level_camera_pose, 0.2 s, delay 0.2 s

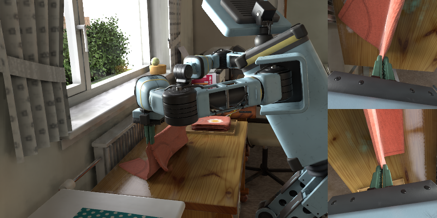R 82 426 1547, 1 100 0, -93 1 37, 5. L -71 427 1187, 1 100 0, 92 -1 -39, 4. Base. Camera 586, -1 25 97, 100 5 0
R521607637501600500407501537005 L482607547501600500592499461004 B500500500

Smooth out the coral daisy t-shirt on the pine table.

R517602638500600500407500537007 L478602548501600500592499461000
